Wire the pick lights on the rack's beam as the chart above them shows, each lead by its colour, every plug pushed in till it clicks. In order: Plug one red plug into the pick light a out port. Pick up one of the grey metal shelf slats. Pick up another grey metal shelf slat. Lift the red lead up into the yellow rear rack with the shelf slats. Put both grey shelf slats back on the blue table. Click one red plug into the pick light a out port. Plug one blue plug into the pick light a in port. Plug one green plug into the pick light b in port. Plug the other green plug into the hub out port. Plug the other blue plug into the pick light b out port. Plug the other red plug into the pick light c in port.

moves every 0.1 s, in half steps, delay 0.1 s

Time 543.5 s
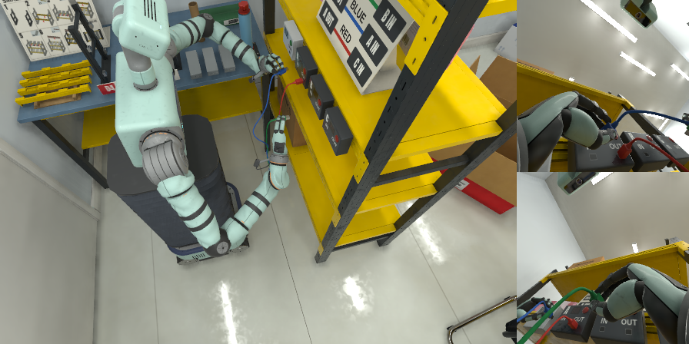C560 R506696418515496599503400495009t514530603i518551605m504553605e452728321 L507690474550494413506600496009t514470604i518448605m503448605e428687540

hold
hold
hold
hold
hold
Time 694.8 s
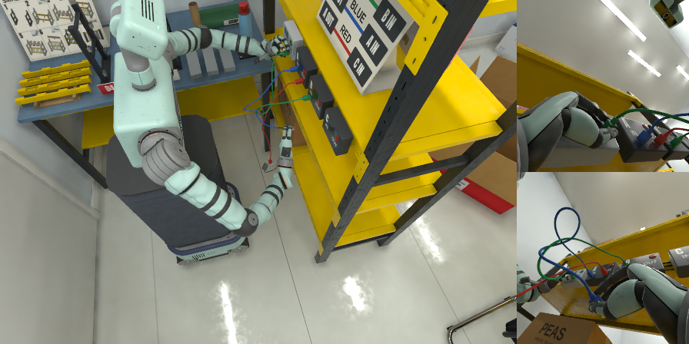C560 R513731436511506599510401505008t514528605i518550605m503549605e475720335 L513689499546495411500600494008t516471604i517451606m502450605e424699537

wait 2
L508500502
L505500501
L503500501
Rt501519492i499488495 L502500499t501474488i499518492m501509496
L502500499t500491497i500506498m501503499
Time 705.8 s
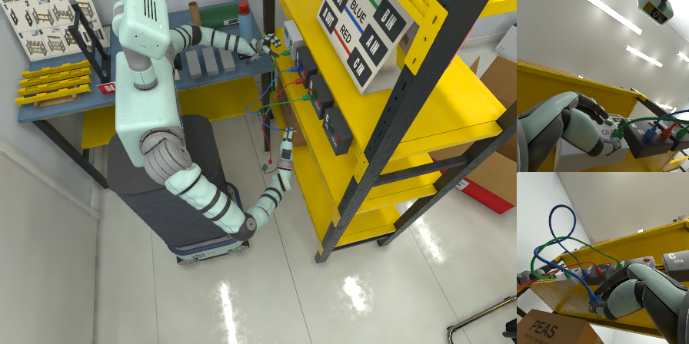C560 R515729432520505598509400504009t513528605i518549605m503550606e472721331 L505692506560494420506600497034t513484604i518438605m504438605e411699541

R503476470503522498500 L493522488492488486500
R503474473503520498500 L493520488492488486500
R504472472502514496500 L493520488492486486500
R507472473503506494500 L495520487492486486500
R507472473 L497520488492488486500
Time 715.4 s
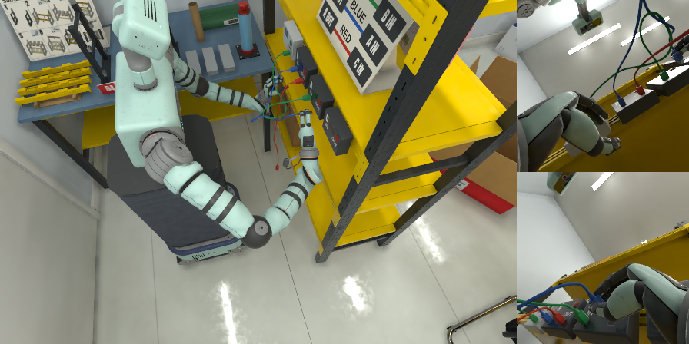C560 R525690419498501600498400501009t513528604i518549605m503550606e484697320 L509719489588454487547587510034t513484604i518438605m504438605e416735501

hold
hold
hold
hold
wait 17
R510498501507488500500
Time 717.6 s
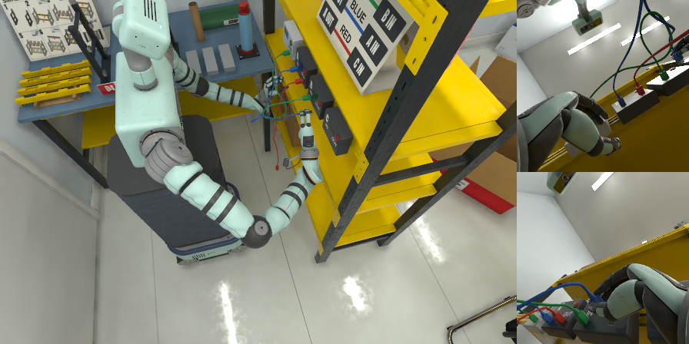C560 R525690419498501600498400501009t513528604i518549605m503550606e484697320 L509719489588454487547587510034t513484604i518438605m504438605e416735501

R520498502513478502500
R512498505507484500500
hold
hold
hold
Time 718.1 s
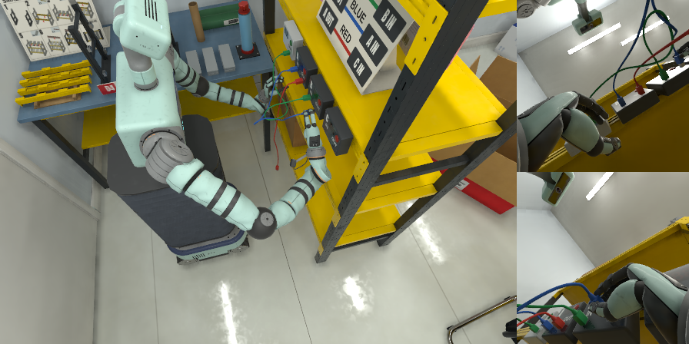C560 R527690420487495599498400495009t513528604i518549605m503550606e488698326 L510719489588454487547588510034t513484604i518438605m504438605e416735501

hold
hold
hold
hold
hold
hold
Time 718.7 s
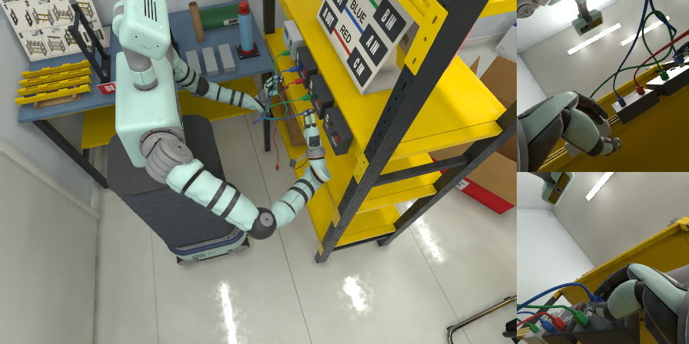C560 R527690419487495599498400495009t513528604i518549605m503550606e488698326 L509719489588454487547587510034t513484604i518438605m504438605e416735501

hold
hold
hold
hold
hold
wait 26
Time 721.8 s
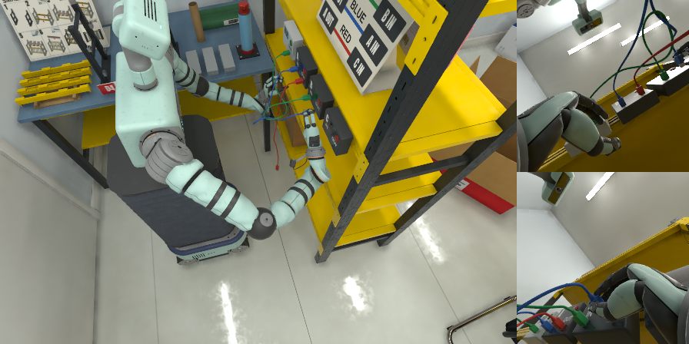C560 R527690419487495599498400495009t513528604i518549605m503550606e488698326 L509719489588454487547587510034t513484604i518438605m504438605e416735501

R503496501
R506496503500498500500
R504498502
hold
hold
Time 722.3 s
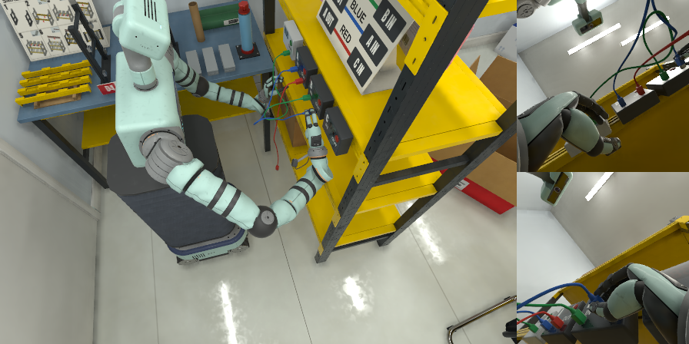C560 R529690420486495599499400495009t513528604i518549605m503550606e488698327 L510719489588454487547587510034t513484604i518438605m504438605e416735501

hold
hold
hold
hold
hold
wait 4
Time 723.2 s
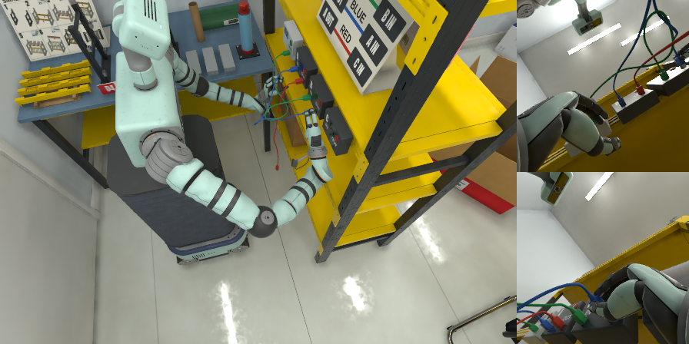C560 R528690420486495599499400495009t513528604i518549605m503550606e488698327 L509719489588454487547587510034t513484604i518438605m504438605e416735501

hold
hold
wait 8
R497496499502494499500
R497496499502488499500
R500496500502492499500
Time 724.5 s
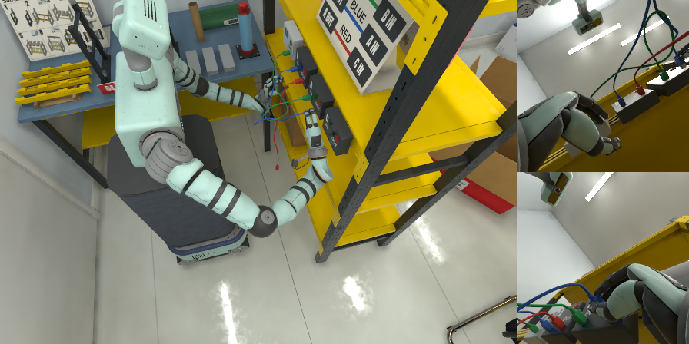C560 R528690420484495599498400494009t513528604i518549605m503550606e489698328 L509719489588454487547587510034t513484604i518438605m504438605e416735501

hold
R498496501
R501498502
R503496501
R501496502
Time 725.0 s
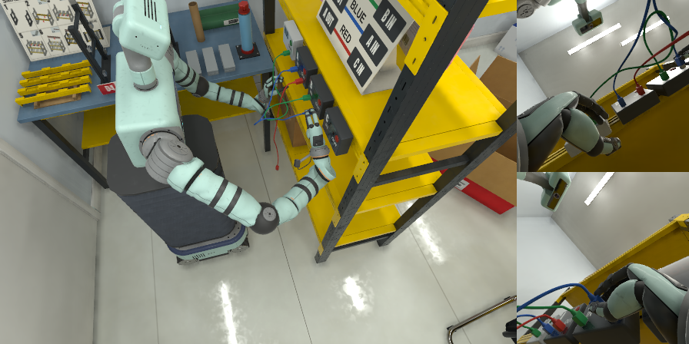C560 R529690420481494598498400494009t513528604i518549605m503550606e490698330 L509719489588454487547587510034t513484604i518438605m504438605e416735501

R501496502
R503496501
hold
Rt501519493i499488495
R498498501
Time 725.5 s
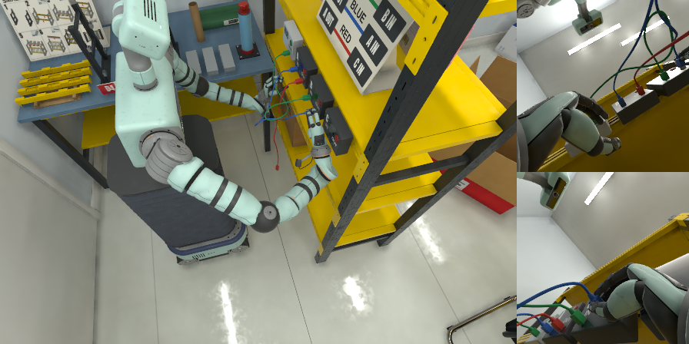C560 R530690420481494598498400494008t514528604i518549605m503549605e490698331 L509719489588454487547587510034t513484604i518438605m504438605e416735501

hold
hold
hold
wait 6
R500496500
R503496501
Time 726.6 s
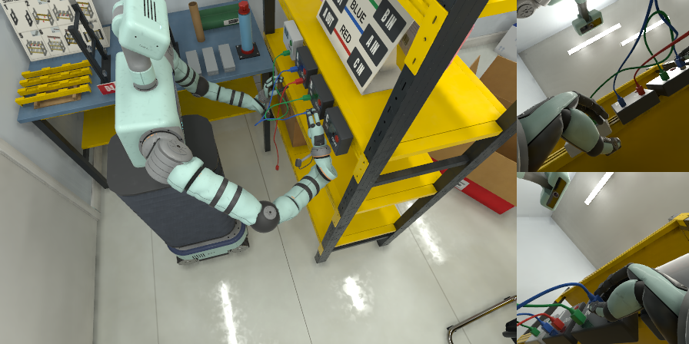C560 R530690420481494598498400494009t513528604i517549605m503549605e490698331 L509719489588454487547587510034t513484604i518438605m504438605e416735501

R505496501
R505496501
hold
hold
hold
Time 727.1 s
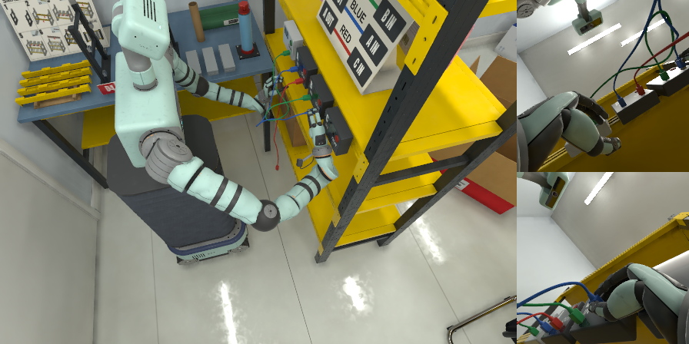C560 R531690420480494598498400494009t514528605i517549605m503549605e491698332 L509719489588454487547587510034t513484604i518438605m504438605e416735501

Rt499519493
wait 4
R500496500500506500500
R498498501500514500500t499517494i499490496m501494497
R498500501500516500500t499515495i500491497
R498500501500516500500t499513496i500492497m500495497
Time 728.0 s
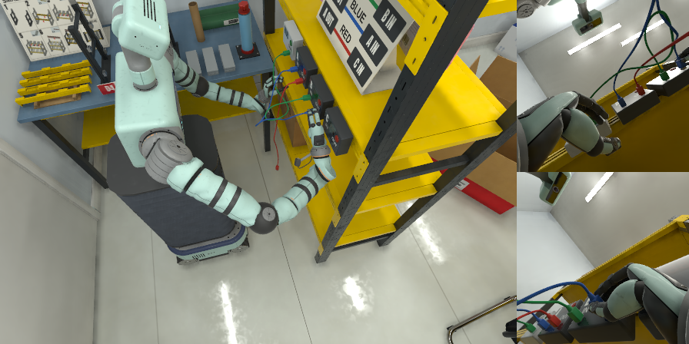C560 R531690420487494599498400494009t513528605i517549605m504549605e490698330 L509719489588454487548587510034t513484604i518438605m504438605e416735501

R498498501500516500500i500493498m500495498
R498498501500516500500t499512497
R498498501500518500500t499511497i499494498
R498496501500516500500e492504486
R499496498500510500500
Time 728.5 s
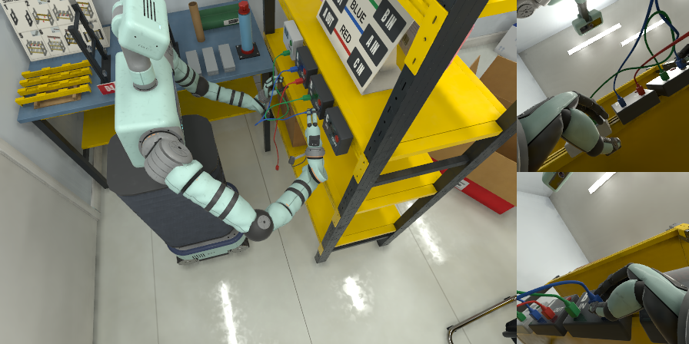C560 R531690421502494600497400494009t513528605i518550605m504550606e486701326 L509719489588454487548587510034t513484604i518438605m504438605e416735501

R500498500
hold
Rt498510497
Rt499514496i500492497m500494497
Rt501525490i499485494m500490495
Rt503535481i499478488m500486492
Rt503535481
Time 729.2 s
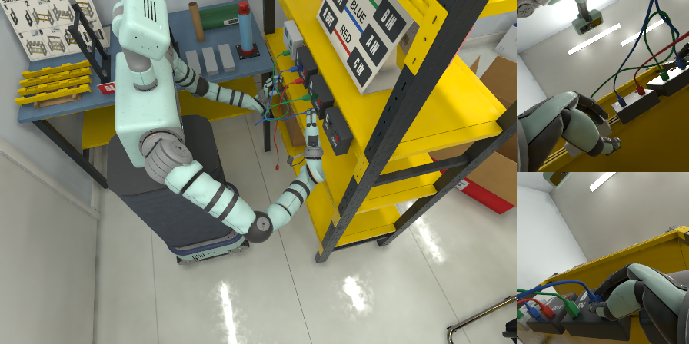C560 R531691420505494600497400495009t513528605i517549605m504550606e485701324 L509719489588454487547587510034t513484604i518438605m504438605e416735501

Ri500477488m501485492
hold
hold
R502496499
R504498500
R504498500
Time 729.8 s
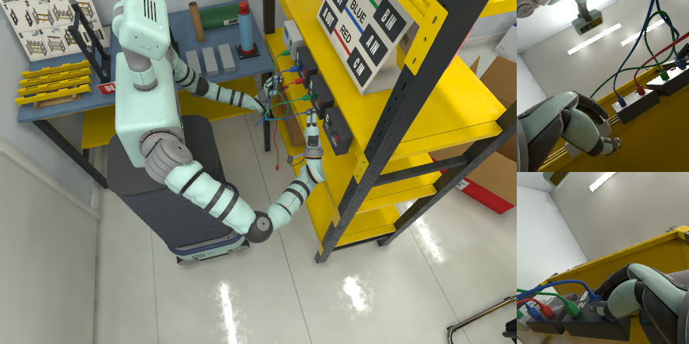C560 R531690420505494600497400495008t513529605i517549605m503549605e485701324 L509719489588454487548587510034t513484604i518438605m504438605e416735501

R505498501
R507498500
R507498500
L500498500
hold
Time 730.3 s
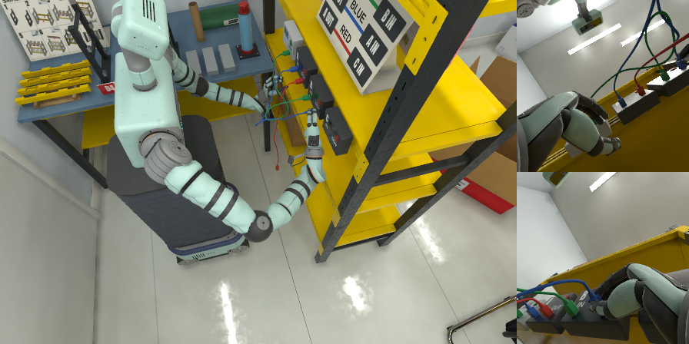C560 R531690421504494600497400495007t514529605i517549605m503549605e486701325 L509719489588454487548587510034t513484604i518438605m504438605e416735501

hold
R507498500
R510500501
R510500501
R512500500
R513500502
Rt501535481m501486493
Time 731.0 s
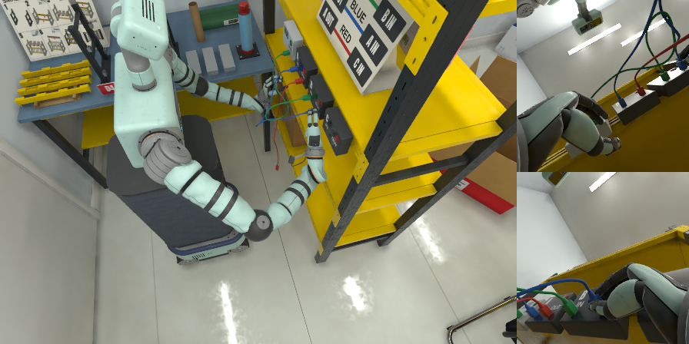C560 R532690420504494600497400494007t514529605i517549605m503549605e486701326 L509719489588454487548587510034t513484604i518438605m504438605e416735501

hold
hold
R503498501t500533482i499478489m499486493
R498498501t499531484i499480490m499487494
R496498500t499530485i499481491
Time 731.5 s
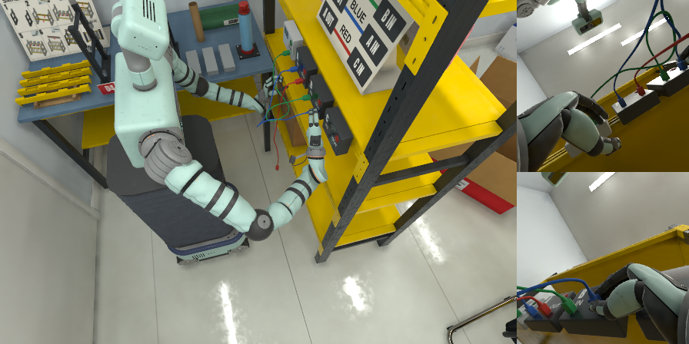C560 R532691421504494600497400494008t514529605i517549605m505550606e486701326 L509719489588454487548587510034t513484604i518438605m504438605e416735501

R495498499t500529486m500488494
R492496498t500528487i499482492
R489496497t500527487
hold
R494496497t502527488
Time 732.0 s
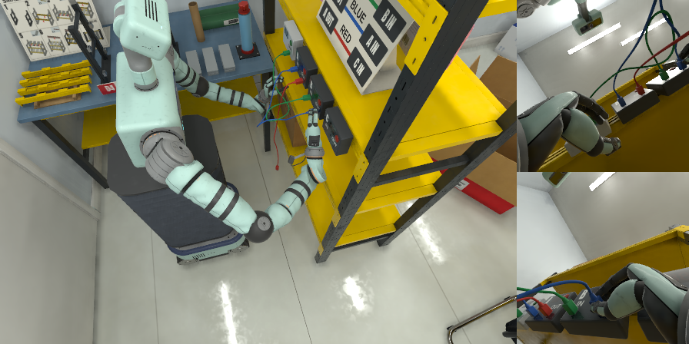C560 R531691421505494600497400495008t511529605i514549605m502550606e485701324 L510719489588454487547588510034t513484604i518438605m504438605e416735502

hold
hold
R499496498t503524490i503484494m502489495
R502496499t502518493i503487495m501492496
Rt500507498i501496499m500497499
Rt499500500i498501500m499501500
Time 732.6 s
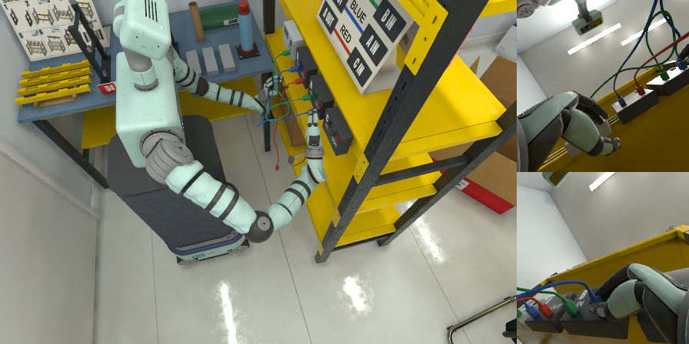C560 R532690420505494600497400495009t511528605i516549605m503550606e486701325 L509719489588454487547587510034t513484604i518438605m504438605e416735502

Rt499499500i498502500m499502500
Rt499499500i499502500m500502500
Rt499499500i499502500m500502500
Rt500494499i499505499m500505499
Rt501490499i501511500m500510499
Rt502491499i502510500m501509499
Rt502495500i503505501
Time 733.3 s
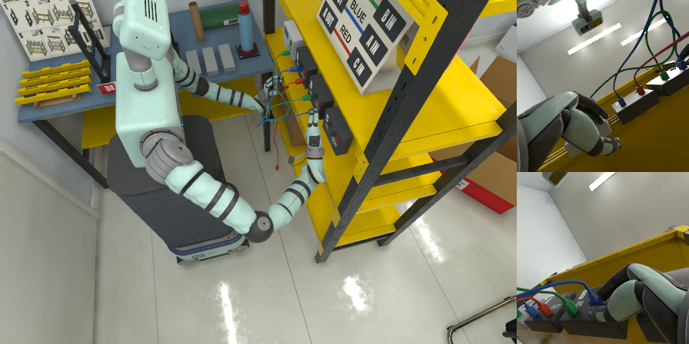C560 R532690420505494600497400495023t511521604i513557605m502557605e486701325 L509719489588454487547587510034t513484604i518438605m504438605e416735501

Ri503501500m501502500
Ri502500500
hold
R499498494
R497498488
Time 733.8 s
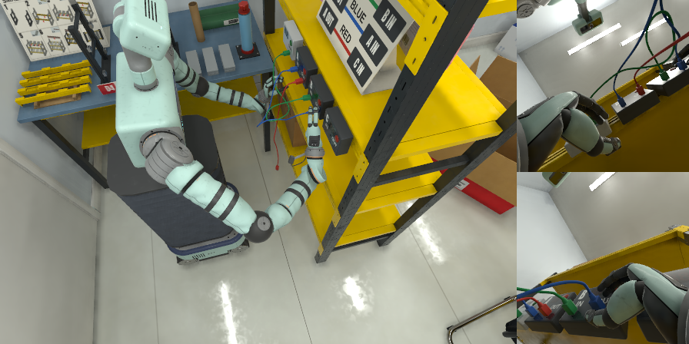C560 R532690420505494600497400495033t512516604i517562605m503562605e486701325 L509719489588454487547587510034t513484604i518438605m504438605e416735502

R495498480
R496500473
R495500471
R495498471
R493498476
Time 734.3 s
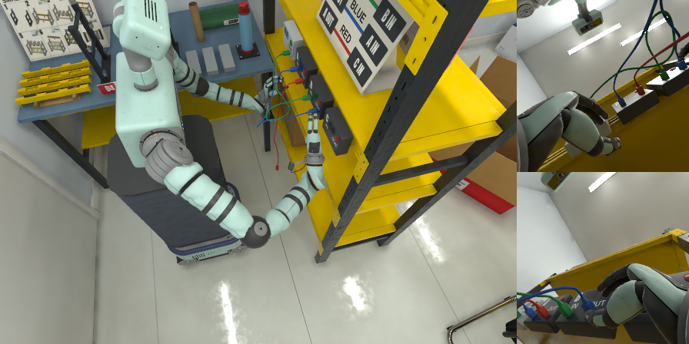C560 R531691413505495600497400495033t512516604i517562605m503562605e483700320 L509719489588454487547587510034t513484604i518438605m504438605e416735502

R495498484
R498498492
hold
hold
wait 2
R496496500
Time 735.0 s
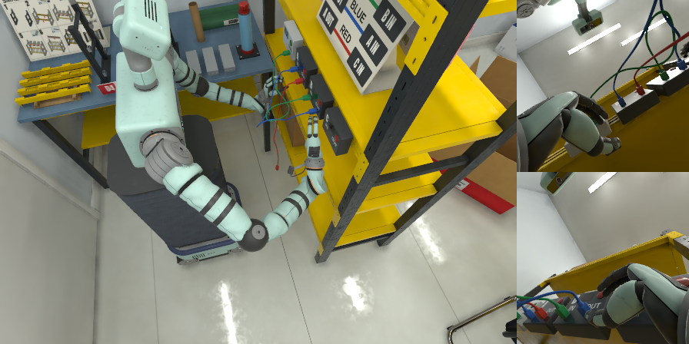C560 R531691410505494600497400495033t512516604i517562605m503562605e482699318 L509719489588454487547587510034t513484604i518438605m504438605e416735501

hold
R497496502
hold
hold
hold
R493506495498498504500t500498500i500503500m500502500
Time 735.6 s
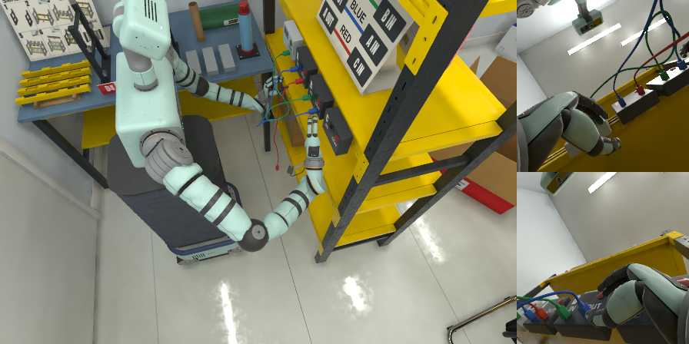C560 R531691411505494600497400495033t512516604i517562605m503562605e482699318 L509719489588454487547587510034t513484604i518438605m504438605e416735501

R488516488496498509500
R484528484492498514500
R480538482489496520500
R477546481487496526500
R475554480484494528500
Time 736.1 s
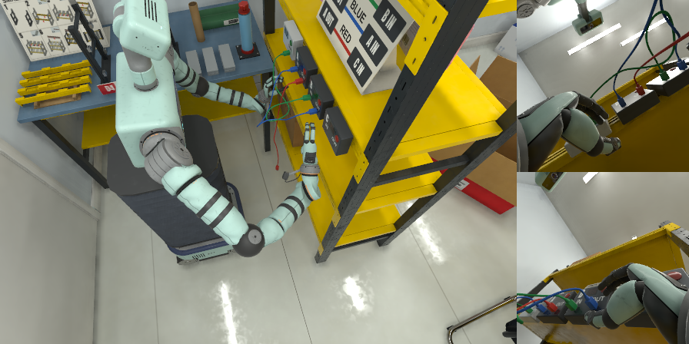C560 R528698407503501600508400500037t512514604i517565605m503564605e479699314 L509719489588454487547587510034t513484604i518438605m504438605e416735502

R477556484482494529500
R479556487482494529500
R480556486485494530500
R481558488485494530500e496490493
R484556493482496529500
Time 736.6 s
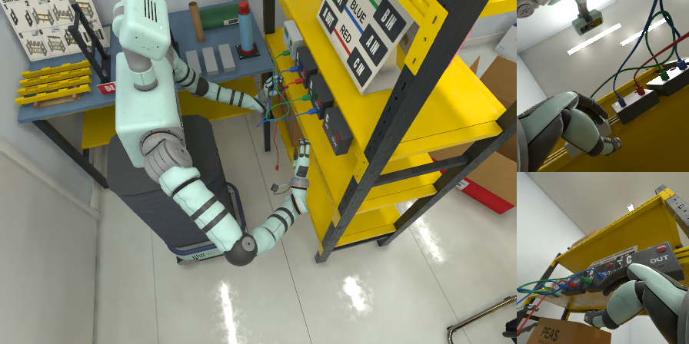C560 R522716403495516599536408516038t512514604i517565605m503564605e474697308 L509719489588454487547587510034t513484604i518438605m504438605e416735501

R488554495482496529500
R492556498482494529500
R496558500482494529500
R498558504482494529500
R499558505482496529500
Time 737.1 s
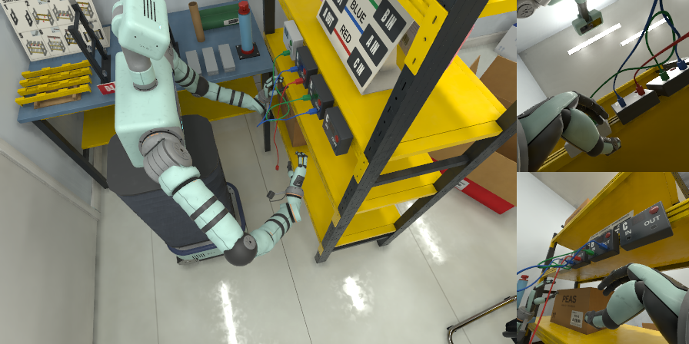C560 R519733401484528595559426532038t512514604i517565605m503564605e475696308 L509719489588454487547587510034t513484604i518438605m504438605e416735501

R498558508482496529500
R497556511484494528500
R497556515485494530500
R497556523482496529500
R498554529482496529500
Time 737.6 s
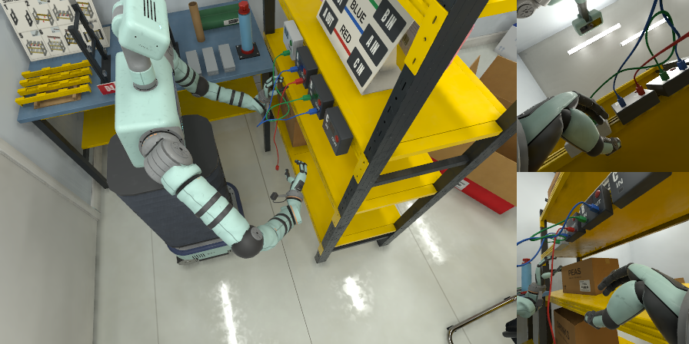C560 R518751404470535589575451545038t512514604i517565605m503564605e479699314 L509719489588454487547587510034t513484604i518438605m504438605e416735501

R499556531482496529500
R498558532482496529500
R499556533482496529500
R500550532483496526500
R503542529485496522500
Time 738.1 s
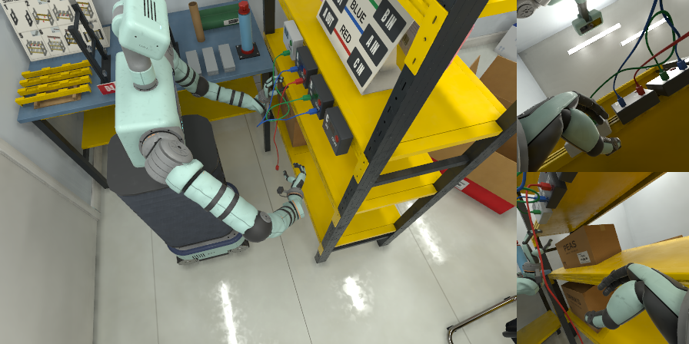C560 R517768412455537581582482554038t512514604i517565605m503564605e485703327 L509719489588454487547587510034t513484604i518438605m504438605e416735501

R501532522488496516500
R500522516492498509500
R500510507
R499500503
hold
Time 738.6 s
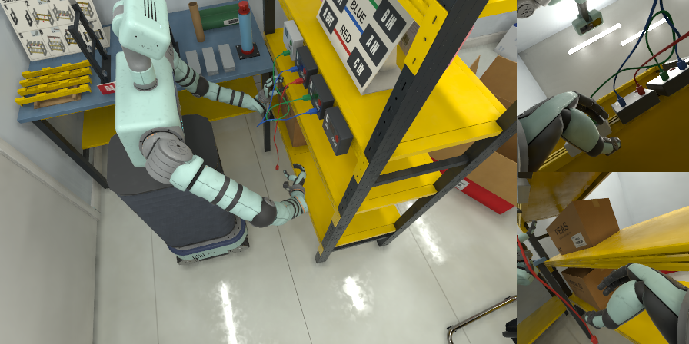C560 R517777417447537576582498557038t512514604i517565605m503564605e488706338 L509719489588454487547587510034t513484604i518438605m504438605e416735501

R497496499500500500500
R497498499
R498504501e504508502 L498504501e505506501
R497516499e503520498 L498514501e504520500
R499528498e505534493 L500526500e501536497
R500536500499500503500e507544489 L500536500e500548496
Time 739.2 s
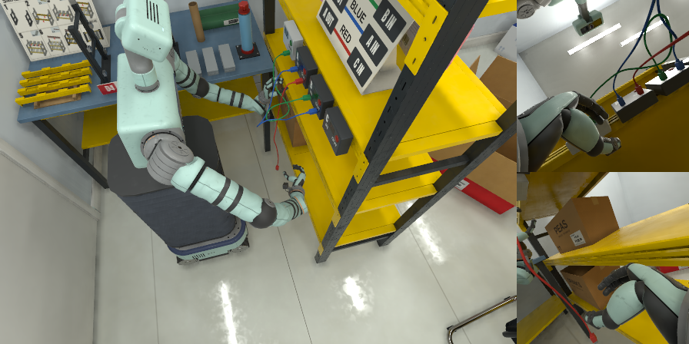C560 R517781417447538576582499557038t512514604i517565605m503564605e488708338 L509722489588454487547588510034t513484604i518438605m504438605e416737501

R498544501e508550491 L500544500e500554496
R497550499e506556494 L498552501500500500500e501554495
R497548499e506554494 L497548499e502552496
R497540499e508548491 L497540499e500550500
R497538499e510546489 L497536499e501550502
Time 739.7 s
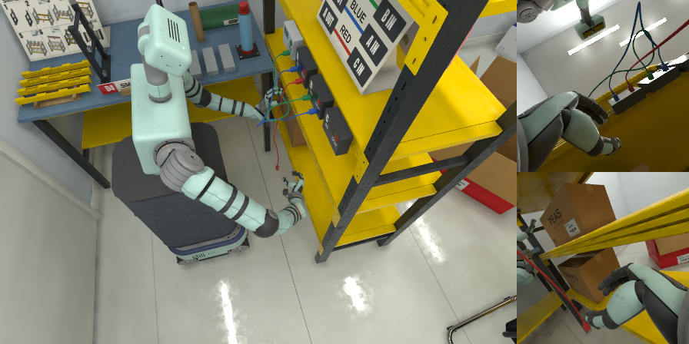C560 R517795417447537576582500557038t512514604i517565605m503564605e490722335 L510736489588454487547588510034t513484604i518438605m504438605e416751500

R498534501e512544488 L498534501500500500500e499550503
R498534501e512544488 L498536501e499550503
R499538498e510546489 L497538499e501550502
R499536498e512546488 L497536499e501550502
R499536498e512544488 L498536501e501552502
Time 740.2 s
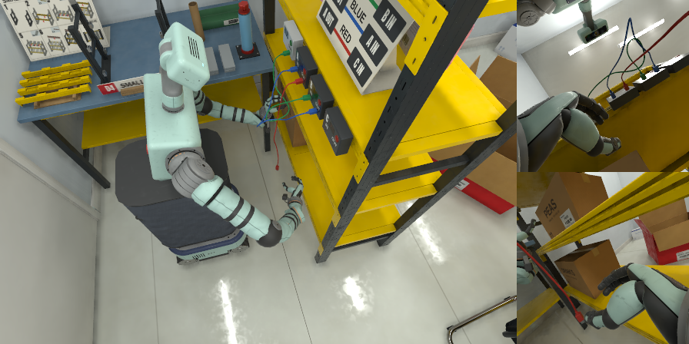C560 R517806417447537576582500557038t512514604i517565605m503564605e493734331 L510747489588455487547588510034t513484604i518438605m504438605e415765501

R498536501e513546490 L498538501e501552502
R498534501e512546488 L497536499e499552503
R498532501e514546487 L497532499e499552503
R498534501e514546487 L497534499e499554503
R500536500e512548488 L497536499e501554502
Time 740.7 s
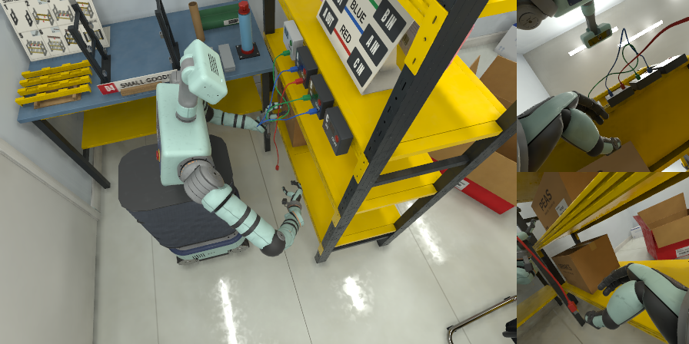C560 R517817417447537576582500557038t512514604i517565605m503564605e496747327 L510758489588455487547588510034t513484604i518438605m504438605e413780502

R500534500e512548488 L498534501e501554502
R497530499e513546486 L498530501e501554502
R500524500502500499500e513542483 L497524499e501554502
R500514500e513534486 L497514499501500497500e501548502
R500502500 L496502500
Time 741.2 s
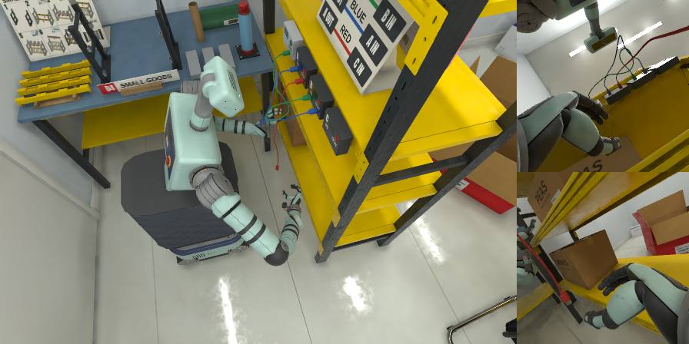C560 R517826417447537576582499557038t512514604i517565605m503564605e499759322 L510768489588455487547588510034t513484604i518438605m504438605e412795502

R498494501501500497500 L496494500
L496494500499500498500
L497502499
hold
Rt500501500
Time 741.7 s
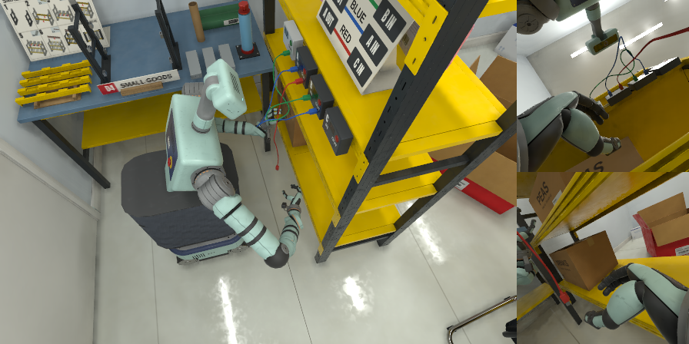C560 R517826417448538576582498557038t512514604i517565605m503564605e499761320 L509767489588453487548587510034t513484604i518438605m504438605e412798502

R501502506500496500500t501503500i500499500
R505504513500492500500t501509499i500495500m500498500
R509506520498488501500t500503500i500499500m500499500
R510510529498484501500t500507499i500495500m500497500
R509512539498478501500t500496500i500501500m500499500
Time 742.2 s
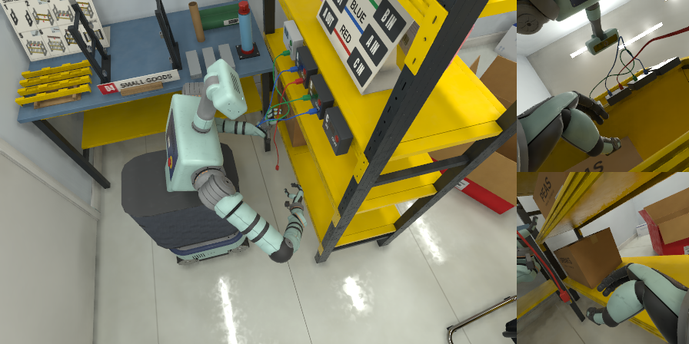C560 R519827420442537572578499563030t513520604i517562605m503563605e503761325 L509767489588454487548587510034t513484604i518438605m504438605e412798502

R507514544498474501500
R507512547497472499500m500501500
R502510547497472499500
R496508549497472499500
R494506550497472499500
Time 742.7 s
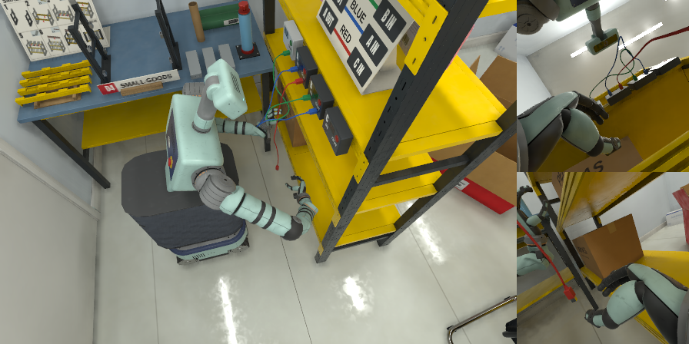C560 R520832432425538555559500581034t513516604i517563605m503563605e513762345 L509767489588454487548587510034t513484604i518438605m504438605e412798502

R491504549497472499500
R487500549497472499500
R481496546499478498500
R473496541500484500500
R470496532500488500500
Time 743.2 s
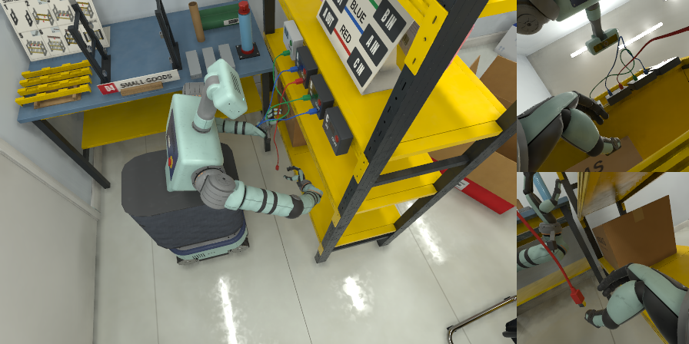C560 R516833445414538534537501593034t513516604i517563605m503563605e515763367 L509767489588454487548587510034t513484604i518438605m504438605e412798502

R475496521499492498500
R486496513500496500500
hold
R496498500
hold
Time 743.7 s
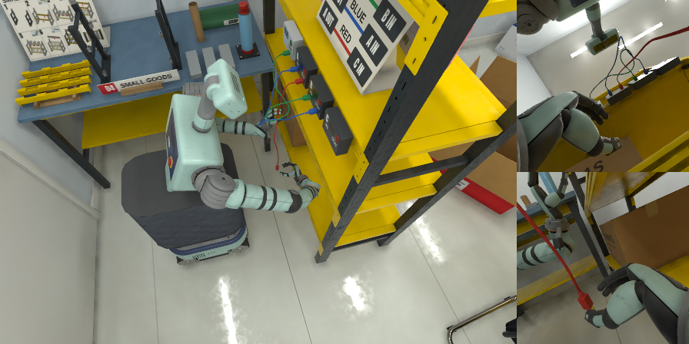C560 R512833450412538529532501595034t513516604i517563605m503563605e514764373 L509767489588454487548587510034t513484604i518438605m504438605e412798502

hold
R499496498
hold
R501496497
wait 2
R496496500
R490496506503498501500
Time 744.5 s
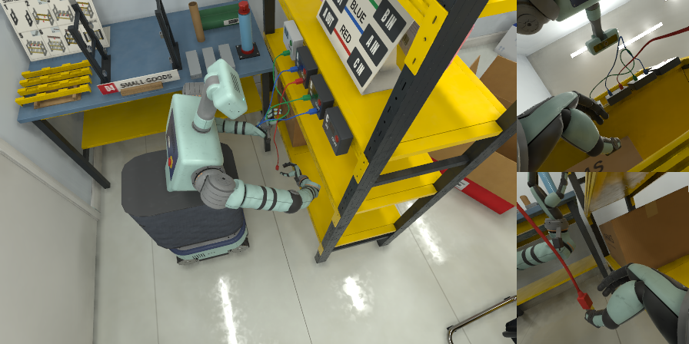C560 R512833449412538529532501595034t513516604i517563605m503563605e514764372 L509767489588454487548587510034t513484604i518438605m504438605e412798502

R482498513503496501500t500502500i500498500m500498500
R473500513503496501500t500504500m500499500
R470498508t500501500m500498500
R477496504t500502500i500499500m500499500
R486496504t500508499i500495499m500497500
